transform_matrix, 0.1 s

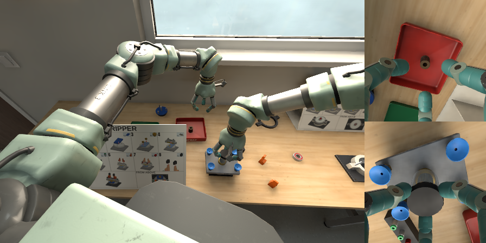R 440 -33 983, -3 0 -100, 49 87 -2, 37, tips 0 -26 146, 23 12 146, -24 14 146. L 628 122 1030, 0 0 -100, -35 -94 0, 44, tips 0 30 147, 26 -15 147, -26 -15 147. Base. Head 21 49. Camera 102 28 1523, 61 24 -75, 36 -93 0
right matrix: -0.868 0.495 -0.034 0.440 0.495 0.869 -0.001 -0.033 0.029 -0.018 -0.999 0.983; gripper: 0.037; thumb: 0.000 -0.026 0.146; index: 0.023 0.012 0.146; middle: -0.024 0.014 0.146
left matrix: 0.937 -0.348 0.001 0.628 -0.348 -0.937 -0.001 0.122 0.002 0.000 -1.000 1.030; gripper: 0.044; thumb: 0.000 0.030 0.147; index: 0.026 -0.015 0.147; middle: -0.026 -0.015 0.147
base: 0.000 0.000 0.000
head: 0.369 0.849

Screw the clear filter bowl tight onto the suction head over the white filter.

right matrix: -0.868 0.495 -0.034 0.438 0.495 0.869 -0.001 -0.033 0.029 -0.017 -0.999 0.983; gripper: 0.022; thumb: -0.001 -0.003 0.134; index: 0.000 -0.003 0.133; middle: 0.004 -0.004 0.130
left matrix: 0.937 -0.348 0.002 0.627 -0.348 -0.937 -0.003 0.123 0.003 0.002 -1.000 1.030; thumb: 0.000 0.031 0.147
